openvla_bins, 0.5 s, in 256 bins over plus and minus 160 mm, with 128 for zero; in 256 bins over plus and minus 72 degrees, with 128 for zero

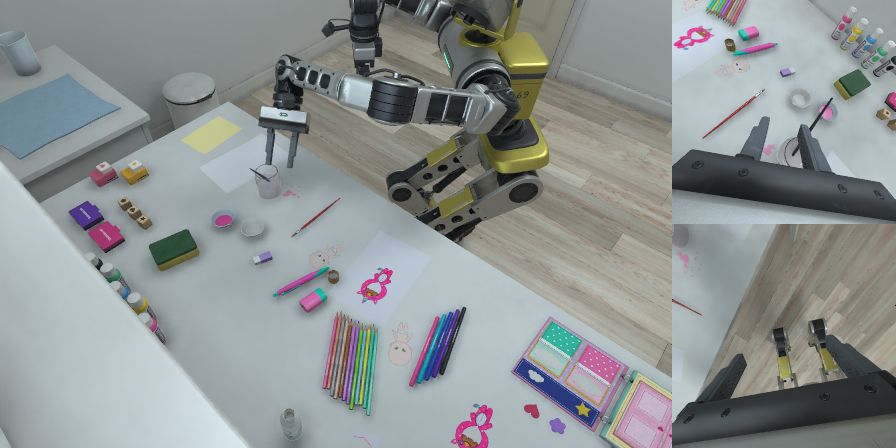R 66 -361 1162, 1 66 76, -3 -75 66, 110. L -133 -147 1068, -15 98 13, -99 -16 7, 40. Camera 837, -1 -65 -76

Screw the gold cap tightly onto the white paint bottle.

128 128 128 128 128 128 255 162 173 101 151 110 113 93
